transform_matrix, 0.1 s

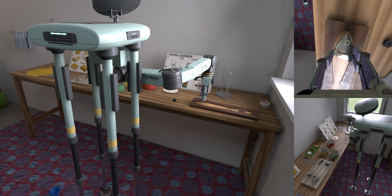R 447 -483 66, 0 0 -100, 99 13 0, 50. Base. Camera -757 -588 548, 84 37 -40, 41 -91 2
matrix: -0.128 0.992 0.002 0.447 0.992 0.128 -0.001 -0.483 -0.001 0.001 -1.000 0.066; gripper: 0.050
base: 0.000 0.000 0.000

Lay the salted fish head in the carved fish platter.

matrix: -0.119 0.993 0.002 0.447 0.993 0.119 -0.001 -0.483 -0.001 0.002 -1.000 0.054; gripper: 0.046
